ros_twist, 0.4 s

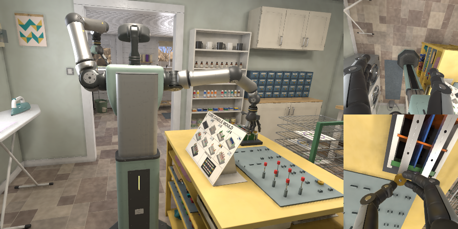R 73 -817 946, 1 -1 -100, 33 -94 1, 15, tips 0 -17 144, 23 12 145, 0 15 146, -23 77 145. L 508 225 1362, 0 0 -100, 0 -100 0, 126, tips 0 76 145, 23 -74 147, 0 -74 147, -23 -74 147. Base. Camera -1130 69 1432, 93 -24 -26, -24 -97 3

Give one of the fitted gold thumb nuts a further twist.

right_twist: {linear: {x: -0.002, y: 0.007, z: 0.000}, angular: {x: 0.00, y: 0.01, z: -0.95}}
right_gripper: {position: 0.000}
right_thumb: {thumb_x: 0.000, thumb_y: 0.000, thumb_z: 0.000}
right_index: {index_x: 0.000, index_y: 0.000, index_z: 0.000}
right_middle: {middle_x: 0.000, middle_y: 0.000, middle_z: 0.000}
right_ring: {ring_x: 0.000, ring_y: 0.000, ring_z: 0.000}
left_twist: {linear: {x: 0.000, y: 0.000, z: 0.000}, angular: {x: 0.00, y: 0.00, z: 0.00}}
left_gripper: {position: 0.126}
left_thumb: {thumb_x: 0.000, thumb_y: 0.000, thumb_z: 0.000}
left_index: {index_x: 0.000, index_y: 0.000, index_z: 0.000}
left_middle: {middle_x: 0.000, middle_y: 0.000, middle_z: 0.000}
left_ring: {ring_x: 0.000, ring_y: 0.000, ring_z: 0.000}
cmd_vel: {linear: {x: 0.000, y: 0.000}, angular: {z: 0.000}}
